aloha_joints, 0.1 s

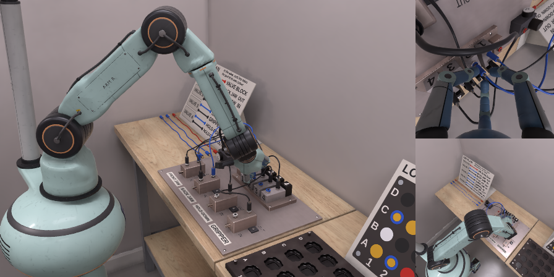R joints 37 38 113 83 45 -138, 505 -176 90, 58 41 -71, 63 33 70, 22, tips 0 -20 147, 16 10 146, -16 9 146. Torso joints 318. Camera -279 -1015 755, 53 73 -44, 81 -59 -2
[0.645, 0.664, 1.971, 1.440, 0.789, -2.413, 0.16, 0.000, -0.020, 0.147, 0.016, 0.010, 0.146, -0.016, 0.009, 0.146, 0.318]

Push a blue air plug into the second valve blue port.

[0.645, 0.663, 1.971, 1.439, 0.788, -2.412, 0.21, 0.000, -0.021, 0.147, 0.019, 0.012, 0.146, -0.019, 0.011, 0.147, 0.318]
